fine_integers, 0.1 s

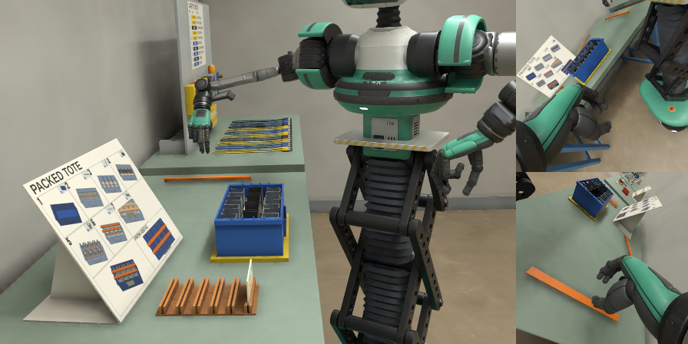R 50 -635 122, 1 0 -100, 86 50 1, 34, tips 15 23 125, 24 71 125, 6 71 125, -10 41 66, -21 39 60. L 333 278 170, -3 -3 -100, -9 100 -3, 23, tips 15 -28 124, 24 -66 125, 6 -66 125, -10 -40 66, -21 -39 59. Base. Camera 1476 549 507, -80 -54 -25, -55 83 -4
4967,-63527,12222,15644,27168,147,3372,1464,2253,12460,2379,7147,12515,612,7105,12496,-978,4052,6604,-2119,3851,5957,33341,27795,16960,1339,-31120,445,2350,1517,-2762,12419,2350,-6617,12547,606,-6606,12510,-954,-4032,6595,-2097,-3856,5919,0,0,0

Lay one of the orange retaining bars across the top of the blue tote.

4398,-64076,7093,15600,27315,-43,3364,1478,2244,12462,2376,7170,12514,610,7111,12493,-980,4054,6621,-2119,3895,5887,33384,27790,16950,1337,-31117,432,2350,1527,-2739,12422,2348,-6624,12545,603,-6613,12507,-962,-4053,6531,-2108,-3873,5896,3,0,-1
